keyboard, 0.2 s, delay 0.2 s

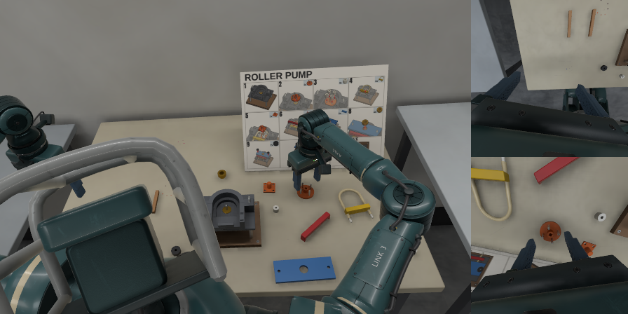R 146 765 665, -1 100 0, -89 0 -46, 58. L -455 592 534, 0 100 0, 96 0 -28, 110. Base. Camera 814, -5 70 71, 100 7 0

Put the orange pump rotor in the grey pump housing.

R> a3 f14 s4
